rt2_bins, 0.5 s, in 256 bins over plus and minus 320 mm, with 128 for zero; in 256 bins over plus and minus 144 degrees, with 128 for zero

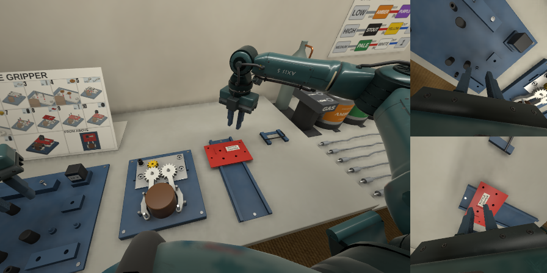R 502 -261 937, 0 0 -100, -82 -58 0, 22. L 394 311 946, 0 0 -100, 39 -92 0, 32. Base. Head -18 42. Camera 109 -26 1279, 71 -23 -67, -31 -95 0

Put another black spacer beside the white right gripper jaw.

0 128 128 128 128 128 128 205 98 138 110 128 128 153 196 128 128 128 128 128
